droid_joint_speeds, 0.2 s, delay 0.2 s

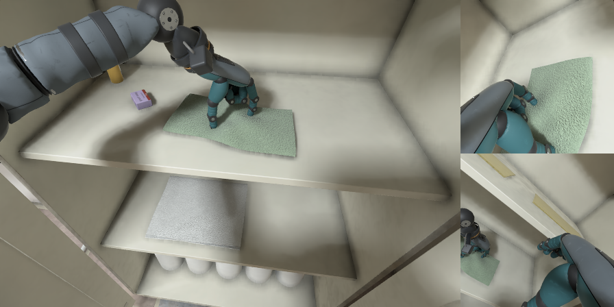R joints 169 16 -88 76 107 -109 62, 291 -35 1314, 32 -8 -94, 94 -6 33, 96, tips 15 -12 123, 21 106 124, 4 106 125, -13 107 122, -28 104 102. L joints 105 33 -91 77 109 -63 -13, 531 57 971, 1 -2 -100, -56 83 -2, 48, tips 14 -3 125, 15 -88 126, 6 -44 67, -9 -40 60, -21 -40 54. Torso joints 619. Camera 134 11 1263, 70 9 -71, 13 -99 0

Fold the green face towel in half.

[0.00, 0.00, 0.00, 0.00, 0.00, 0.00, 0.00, 0.00, 0.000, 0.000, 0.000, 0.000, 0.000, 0.000, 0.000, 0.000, 0.000, 0.000, 0.000, 0.000, 0.000, 0.000, 0.000, 0.21, -0.05, -0.24, 0.33, -0.52, 0.08, 1.17, 0.33, -0.002, 0.015, 0.004, -0.001, -0.016, -0.001, 0.000, 0.001, 0.007, -0.005, -0.003, 0.003, -0.001, -0.012, 0.010, 0.000]
